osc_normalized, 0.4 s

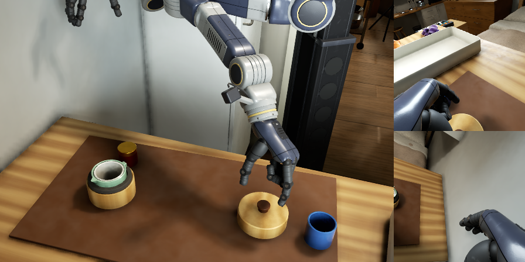R 555 9 310, 2 7 -100, 90 44 5, 96, tips 15 -12 123, 21 106 124, 4 106 125, -13 107 122, -28 104 102. L 300 511 113, 34 23 -91, 57 -82 1, 49, tips 15 -3 124, 15 -90 126, 6 -44 75, -10 -40 66, -22 -39 60. Camera 583 1025 676, -22 -78 -59, -96 27 0

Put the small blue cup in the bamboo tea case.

[-0.001, 0.003, 0.000, 0.000, 0.000, 0.000, -1.00, 0.000, 0.000, 0.000, 0.000, 0.000, 0.000, 0.000, 0.000, 0.000, 0.000, 0.000, 0.000, 0.000, 0.000, 0.000, -0.466, 0.292, -0.054, -0.015, 0.007, 0.288, -0.01, 0.000, 0.000, 0.000, 0.000, 0.000, 0.000, 0.000, 0.000, 0.000, 0.000, 0.000, 0.000, 0.000, 0.000, 0.000]
